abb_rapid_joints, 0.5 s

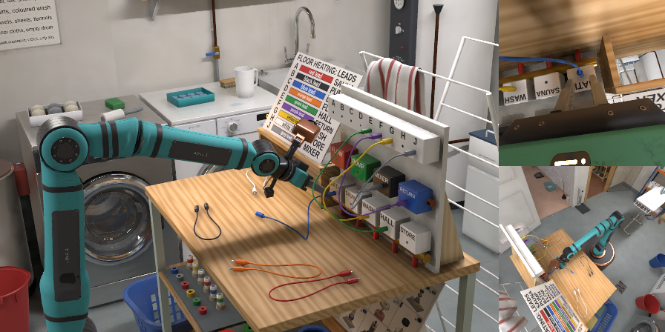R joints 13 0 108 13 18 -15, 810 -159 110, 80 -12 -59, 14 99 0, 29. Camera -379 -1627 932, 50 78 -37, 83 -56 -4
MoveAbsJ [13.2,0.3,108.1,13.1,18.1,-15.2], vmax, fine, tool0;
g_MoveTo 28.7;

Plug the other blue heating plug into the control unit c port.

MoveAbsJ [17.0,-0.3,102.6,36.6,46.9,-57.3], vmax, fine, tool0;
